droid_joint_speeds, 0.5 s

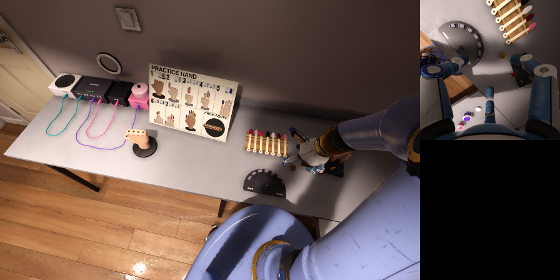R joints -25 13 -20 134 27 26 23, 416 77 200, 16 14 -98, 76 -65 2, 84, tips 0 -51 147, 43 25 146, -43 25 147. Torso joints 595. Base. Head 33 59. Camera -3 188 823, 43 28 -86, 55 -84 0

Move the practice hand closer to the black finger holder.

[-0.53, 0.10, 0.20, -0.25, -0.09, 0.17, 0.76, 0.40, 0.000, 0.000, 0.000, 0.000, 0.000, 0.000, 0.000, 0.000, 0.000, 0.000, 0.000, 0.000, 0.000, 0.00, 0.00]
